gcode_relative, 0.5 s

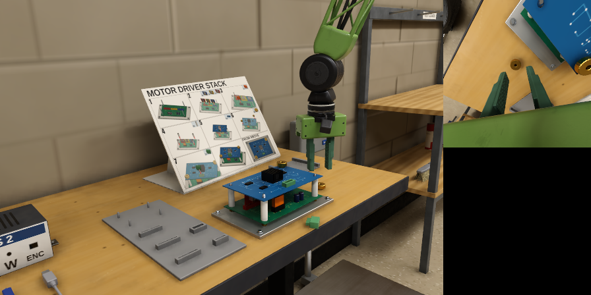R 796 -53 853, 0 0 -100, 84 54 0, 35. Base. Camera 649 840 1157, 41 -88 -26, -91 -41 -5

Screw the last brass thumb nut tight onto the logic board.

G91 G1 X-1.7 Y-2.0 Z-19.5 A0.0 B-0.1 C1.9 S35.4
